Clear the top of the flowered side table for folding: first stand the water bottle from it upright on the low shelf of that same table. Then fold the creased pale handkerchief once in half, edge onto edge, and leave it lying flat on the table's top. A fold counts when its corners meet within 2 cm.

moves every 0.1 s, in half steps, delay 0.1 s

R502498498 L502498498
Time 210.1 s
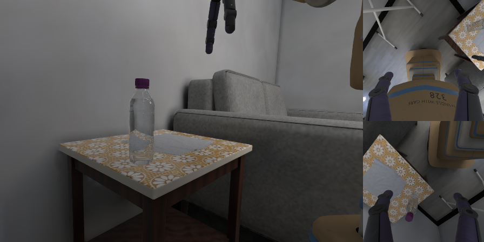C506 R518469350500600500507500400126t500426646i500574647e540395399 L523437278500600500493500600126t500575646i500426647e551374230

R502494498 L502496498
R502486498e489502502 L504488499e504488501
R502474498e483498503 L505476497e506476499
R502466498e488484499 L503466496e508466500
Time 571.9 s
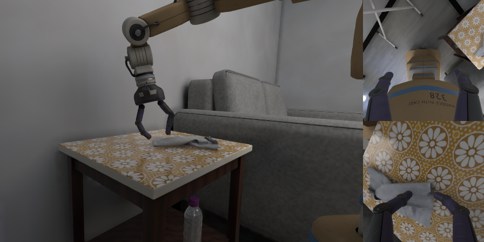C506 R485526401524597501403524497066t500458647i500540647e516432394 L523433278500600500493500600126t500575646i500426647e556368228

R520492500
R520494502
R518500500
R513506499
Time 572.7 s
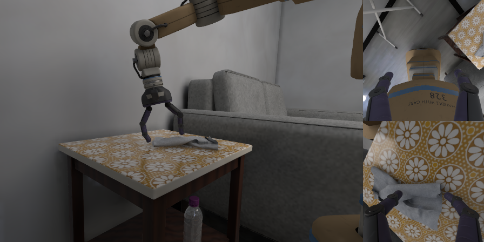C506 R490529401524597500403524497090t500447647i500553647e520433398 L523433278500600500493500600126t500575646i500426647e556368228

hold
R502496498
hold
hold
hold
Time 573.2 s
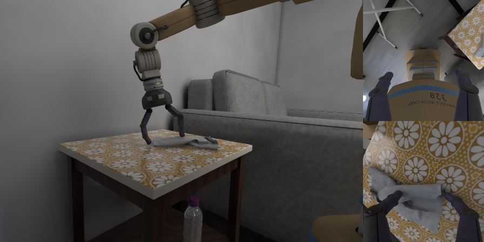C506 R490530401524597500403524497090t500447647i500553647e520433398 L523433278500600500493500600126t500575646i500426647e556368228

R502496492
R503498484
R508498483
R513498488
R516496493
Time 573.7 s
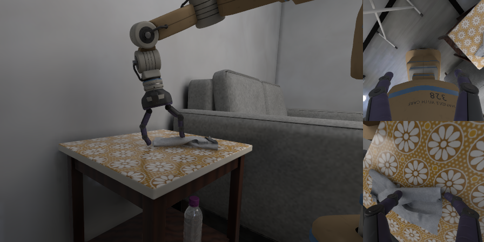C506 R491530399524597501403524497090t500447647i500553647e520433399 L523433278501600500493500600126t500575646i500426647e556368228

R517496497
R518492500
R516490501
R514486503
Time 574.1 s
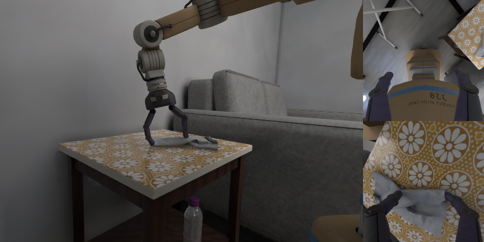C506 R494530399524597501403524496090t500447647i500553647e522433401 L523433278501600500493500600126t500575646i500426647e556368228

R510484502
R508486502
hold
hold
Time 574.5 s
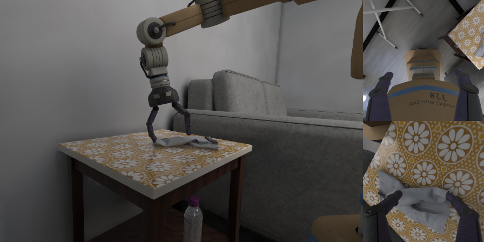C506 R496528399524597501403524497090t500447647i500553647e525432403 L523433278500600500493500600126t500575646i500426647e556368228

hold
hold
R498498500t500508500i500495500
R494498501t500514500i500489500
R494498501i500489500
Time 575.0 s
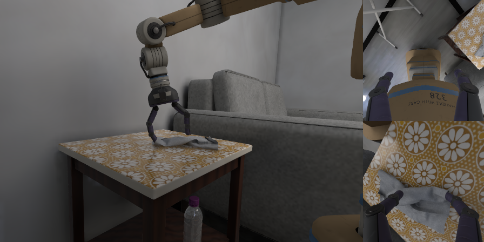C506 R495528400524597500403524496078t500454647i500548647e524432402 L523433278500600500493500600126t500575646i500426647e556368228

R494498501i500488500
R494498501i500488500
R494496501t500502500i500488500
R494496501t500511500i500488500
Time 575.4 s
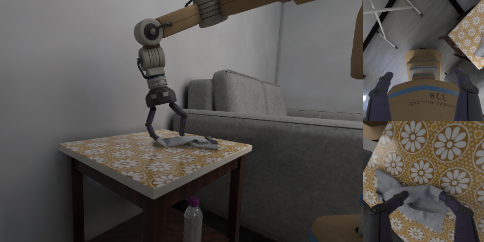C506 R493528400524597500403524497059t500460647i500536647e523432401 L523433278500600500493500600126t500575646i500426647e556368228

R494498501t500512500i500488500
R494498501t500513500i500494500
R494498501t500506500i500494500
R494498501t500506500i500496500
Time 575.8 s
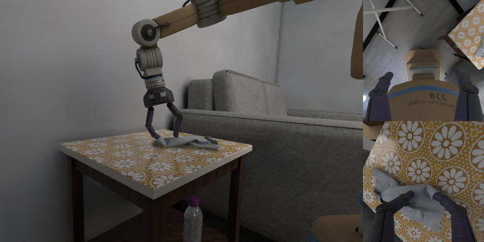C506 R492528401524597500403524497034t500474647i500524647e521433400 L523433278500600500493500600126t500575646i500426647e556368228

R494498501t500506498i500491498
R494498499t500502499i500498499
R494498499t500501500
R494498501i500502501
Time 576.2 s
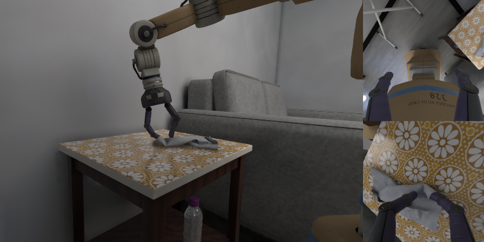C506 R490529401524597500403524497023t500479645i500519646e520433398 L523433278500600500493500600126t500575646i500426647e556368228

R494496501
hold
R500496498
hold
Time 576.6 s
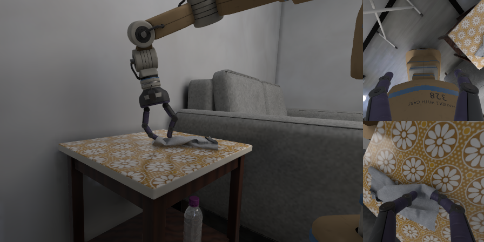C506 R488529401524597500403524496025t500479646i500520647e518434396 L523433278500600500493500600126t500575646i500426647e556368228

hold
R500496498t500505500i500495500
R496496499
R494498499t500505500i500495500
R496498499t500505500i500494500
R496498497t500505500i500495500
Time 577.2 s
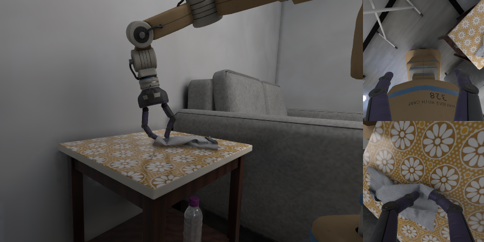C506 R487529401524597500403524497015t500484646i500516647e517434395 L523433278500600500493500600126t500575646i500426647e556368228

R496496497t500505500i500494500
Rt500505500i500494500
Rt500505500i500494500
Rt500505500i500494500
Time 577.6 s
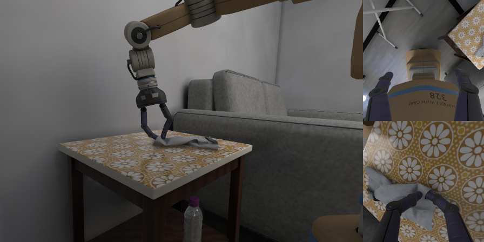C506 R486529401524597500403524496001t500491646i500508647e516434394 L523433278500600500493500600126t500575646i500426647e556368228

Rt500506500i500494500
Rt500507499i500492499
Rt500505498i500493497
Rt500509496i500486494
Rt500513494i500481491
Rt500514494i500480491
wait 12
R502490500t500513494i500481491
R502484502t500512494i500483492e495490495
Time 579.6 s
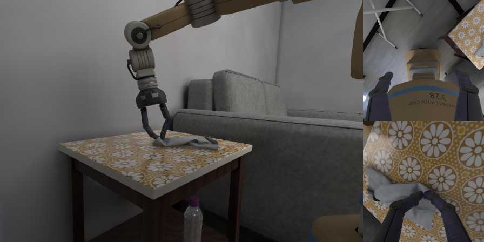C506 R486529401524597500403524497000t500493648i500507649e516434394 L523433278500600500493500600126t500575646i500426647e556368228

R503480505t500511495i500484493
R503480505i500485493
R503480507t500510496
R503482505i500486494
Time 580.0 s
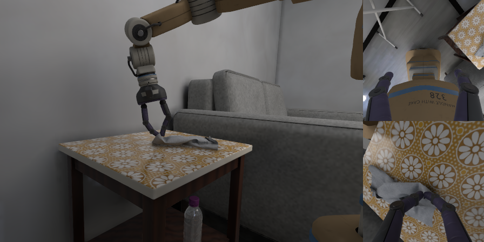C506 R486526402524597500403524496000t500493648i500507649e517432394 L523433278500600500493500600126t500575646i500426647e556368228

R504486503
R502492498
Rt500509496
Ri500487494
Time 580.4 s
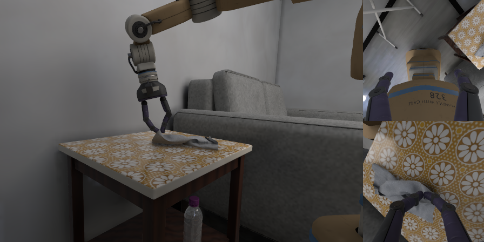C506 R486524403524597500403524497000t500493648i500507649e517431394 L523433278500600500493500600126t500575646i500426647e556368228

hold
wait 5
R499486506501506506500
R496478511502510511500
R495474515501512513500
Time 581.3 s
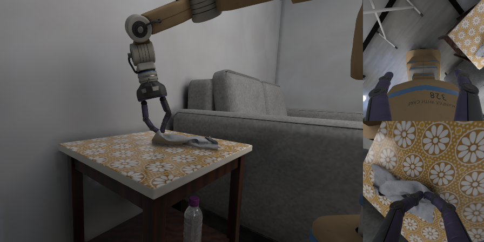C506 R486523404523597500403523498000t500493648i500508649e518430395 L523433278501600500493500600126t500575646i500426647e556368228

R494476517501514515500
R495478522501514515500
R495480523501514515500
R493484523501512513500
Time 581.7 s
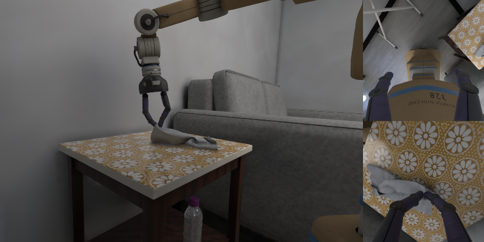C506 R484519408513599499401513507000t500493648i500508649e524427402 L523433278501600500493500600126t500575646i500426647e556368228

R494488521502512511500
R497492514500508508500
hold
hold
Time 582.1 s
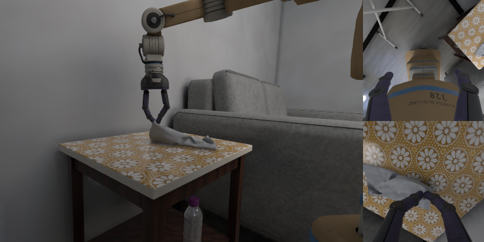C506 R482517412505600499401506515000t500493648i500508649e528427405 L523433278501600500493500600126t500575646i500426647e556368228

hold
hold
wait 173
R500496498511500498500
R500498498521500496500
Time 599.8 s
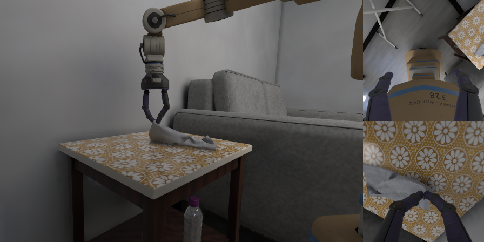C506 R482517412505600500401505516000t500493648i500508649e528427406 L523433278500600500493500600126t500575646i500426647e556368228

R500498498527502496500
R502498500531502496500
R502500500536502495500
R500500498536502495500
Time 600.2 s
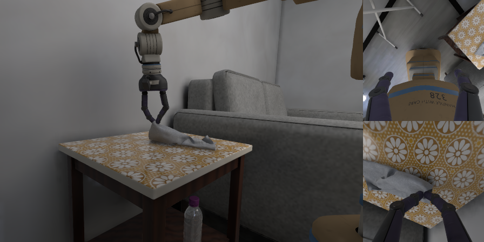C506 R482518413509597523402505518000t500493648i500508649e523426401 L523433278500600500493500600126t500575646i500426647e556368228

R498500498536502495500
R500500498536502495500e456508448
R502500500536502495500
R500498500535502497500
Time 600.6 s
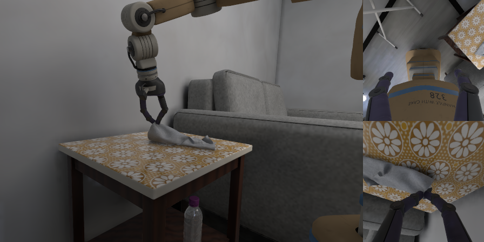C506 R481518414513588547402503520000t500493648i500508649e515428392 L523433278500600500493500600126t500575646i500426647e556368228

R500500500535502497500
R500502498533502497500
R502500500527502496500
R500498500521500496500
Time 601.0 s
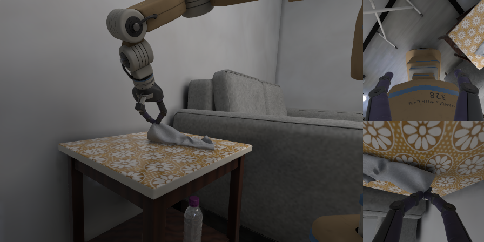C506 R481519414515576563402501522000t500493648i500508649e510432383 L523433278500600500493500600126t500575646i500426647e556368228

R500496498513500499500
hold
R502496498502500500500
hold
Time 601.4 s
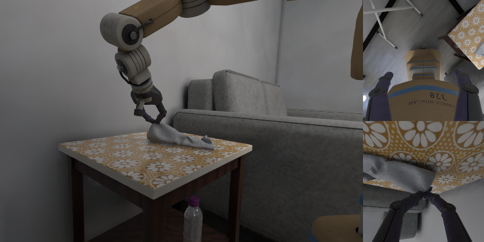C506 R481519415516571569403500522000t500493648i500508649e507434376 L523433278500600500493500600126t500575646i500426647e557368228

hold
R506498509
R510500520
R513502525
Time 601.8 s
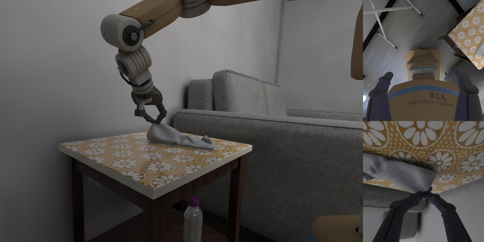C506 R481519416516570569403500522000t500493648i500508649e507434377 L523433278500600500493500600126t500575646i500426647e556368228

R511502525
R509502524500500502500
R509502524e504500509
R510504522
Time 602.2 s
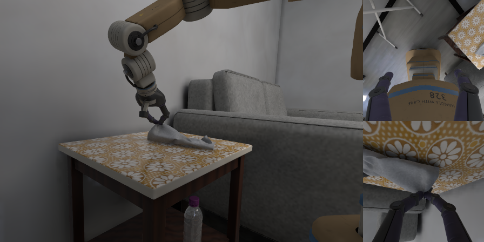C506 R483520422516571569403500522000t500493648i500508649e508435381 L523433278500600500493500600126t500575646i500426647e556368228

R508504520
R505502513
hold
hold
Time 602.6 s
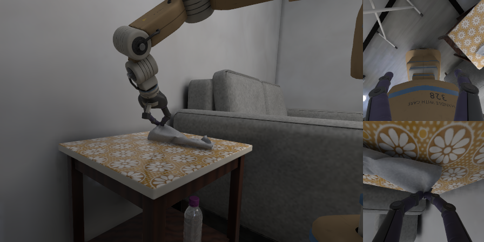C506 R484522425516571569403500522000t500493648i500508649e509435382 L523433278501600500493500600126t500575646i500426647e556368228

hold
R502496498
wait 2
R502492492500502500500
R499486485498508500500
R496480481498510502500
R496478479496512501500
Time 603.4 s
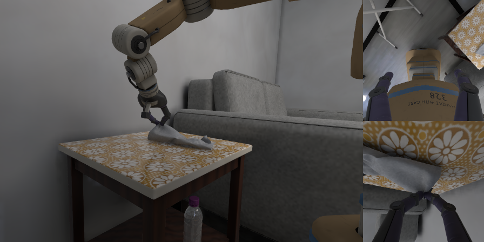C506 R484520423518571568403500526000t500493648i500508649e509434381 L523433278500600500493500600126t500575646i500426647e556368228

R500478482496512501500
R501476484498514502500
R501474488498514502500
R502474490496512501500
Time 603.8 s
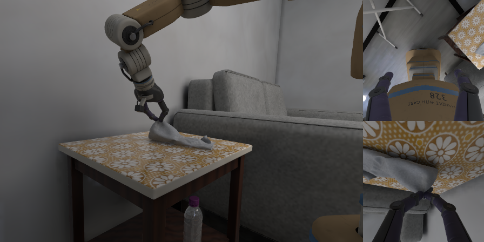C506 R483516420523573564406499534000t500493648i500508649e508433379 L523433278500600500493500600126t500575646i500426647e556368228

R503480495498508500500
R503488496500504500500
R502494498500502500500
hold
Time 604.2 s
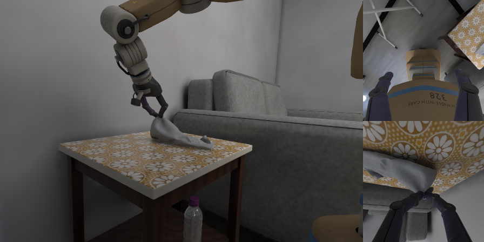C506 R483514419526574562408500539000t500493648i500508649e507431378 L523433278500600500493500600126t500575646i500426647e556368228

hold
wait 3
R507500508
R509504516
R510508520
